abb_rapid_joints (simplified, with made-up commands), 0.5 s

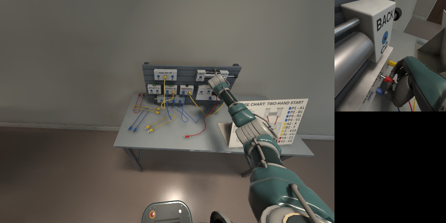R joints 57 34 -42 55 16 -79 113, 728 -417 924, 45 6 -89, -6 -99 -10, 3, tips 18 34 106, 18 58 108, 6 45 63, -10 43 55, -22 42 51. Torso joints 730. Base. Head -5 48. Camera 133 -11 1450, 67 -6 -74, -9 -100 0
MoveAbsJ [57.3,34.5,-42.2,55.2,15.7,-79.4,112.8], v10, fine, tool0;
g_MoveTo 2.9;
Set_thumb [17.8,33.7,106.4];
Set_index [18.4,57.7,107.8];
Set_middle [6.3,45.4,62.7];
Set_ring [-9.9,43.0,55.4];
Set_little [-21.9,41.9,50.6];
Set_torso [730.0];
Set_base [0.0,0.0,0.0];
Set_head [-4.9,47.9];

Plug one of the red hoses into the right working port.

MoveAbsJ [58.4,34.0,-42.2,54.1,15.7,-79.5,112.1], v20, fine, tool0;
g_MoveTo 0.0;
Set_thumb [18.5,41.2,102.8];
Set_index [20.1,49.3,102.3];
Set_middle [6.3,44.8,61.9];
Set_ring [-10.3,43.7,55.3];
Set_little [-21.5,41.9,50.7];
Set_head [-5.1,47.9];
